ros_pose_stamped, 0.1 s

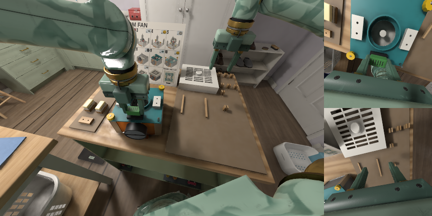R 508 -369 1033, 0 0 -100, -49 -87 0, 60. L 423 0 991, 0 1 -100, -36 -93 -1, 43. Base. Head -17 50. Camera 186 -23 1263, 61 -19 -77, -29 -96 0
right_pose: {position: {x: 0.5083, y: -0.3693, z: 1.0334}, orientation: {x: -0.967, y: 0.253, z: -0.001, w: 0.001}}
right_gripper: {position: 0.0600}
left_pose: {position: {x: 0.4229, y: 0.0005, z: 0.9912}, orientation: {x: -0.983, y: 0.183, z: -0.001, w: 0.006}}
left_gripper: {position: 0.0429}
base: {forward: 0.0000, left: 0.0000, turn_left: 0.000}
head: {pan: -0.296, tilt: 0.874}

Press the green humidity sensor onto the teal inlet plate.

right_pose: {position: {x: 0.5084, y: -0.3691, z: 1.0335}, orientation: {x: -0.967, y: 0.253, z: -0.001, w: 0.001}}
left_pose: {position: {x: 0.4226, y: 0.0007, z: 0.9887}, orientation: {x: -0.983, y: 0.183, z: -0.001, w: 0.001}}
left_gripper: {position: 0.0329}
base: {forward: 0.0002, left: 0.0000, turn_left: 0.000}
